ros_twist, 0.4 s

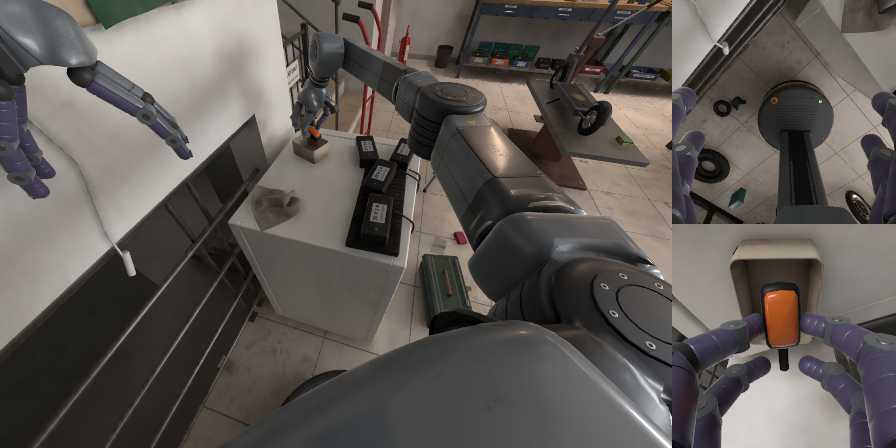R 898 -340 969, 33 14 -93, -39 92 0, 27, tips 22 -24 176, 22 22 176, -22 23 176, -22 -23 176. L 525 104 1216, 0 0 -100, 0 -100 0, 151, tips 22 88 176, 22 -88 176, -22 -88 176, -22 88 176. Head -28 50. Camera 118 -36 1423, 56 -30 -77, -47 -88 0

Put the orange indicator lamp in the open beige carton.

right_twist: {linear: {x: 0.015, y: 0.005, z: -0.011}, angular: {x: 0.02, y: -0.01, z: -0.03}}
right_gripper: {position: 0.012}
right_thumb: {thumb_x: 0.000, thumb_y: 0.000, thumb_z: 0.000}
right_index: {index_x: 0.000, index_y: 0.000, index_z: 0.000}
right_middle: {middle_x: 0.000, middle_y: 0.000, middle_z: 0.000}
right_ring: {ring_x: 0.000, ring_y: 0.000, ring_z: 0.000}
left_twist: {linear: {x: 0.000, y: 0.000, z: 0.000}, angular: {x: 0.00, y: 0.00, z: 0.00}}
left_gripper: {position: 0.151}
left_thumb: {thumb_x: 0.000, thumb_y: 0.000, thumb_z: 0.000}
left_index: {index_x: 0.000, index_y: 0.000, index_z: 0.000}
left_middle: {middle_x: 0.000, middle_y: 0.000, middle_z: 0.000}
left_ring: {ring_x: 0.000, ring_y: 0.000, ring_z: 0.000}
head: {pan: 0.00, tilt: 0.00}
